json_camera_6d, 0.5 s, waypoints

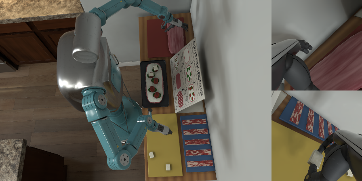R 173 263 1448, 9 38 92, 93 29 -21, 19, tips 17 23 107, 17 70 107, 7 45 62. L 306 -448 1715, 9 38 92, -100 4 8, 96, tips 15 32 111, 21 -125 112, 4 -125 113. Base. Camera 2367, -9 -38 -92
{"right": {"position": [0.173, 0.263, 1.448], "rotation": [0.349, -0.878, 0.329, 0.933, 0.290, -0.214], "gripper": 0.019, "thumb": [0.017, 0.023, 0.107], "index": [0.017, 0.070, 0.107], "middle": [0.007, 0.045, 0.062]}, "left": {"position": [0.306, -0.448, 1.715], "rotation": [0.011, 0.923, -0.384, -0.996, 0.045, 0.080], "gripper": 0.096, "thumb": [0.015, 0.032, 0.111], "index": [0.021, -0.125, 0.112], "middle": [0.004, -0.125, 0.113]}, "base": [0.000, 0.000, 0.000]}

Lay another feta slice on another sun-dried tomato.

{"right": {"position": [0.157, 0.083, 1.514], "rotation": [0.156, -0.917, 0.366, 0.983, 0.108, -0.147], "gripper": 0.004, "thumb": [0.018, 0.028, 0.105], "index": [0.018, 0.064, 0.105], "middle": [0.007, 0.045, 0.062]}, "left": {"position": [0.306, -0.448, 1.715], "rotation": [0.011, 0.923, -0.384, -0.996, 0.045, 0.080], "gripper": 0.096, "thumb": [0.014, 0.032, 0.110], "index": [0.021, -0.125, 0.112], "middle": [0.004, -0.125, 0.113]}, "base": [0.000, 0.000, 0.000]}
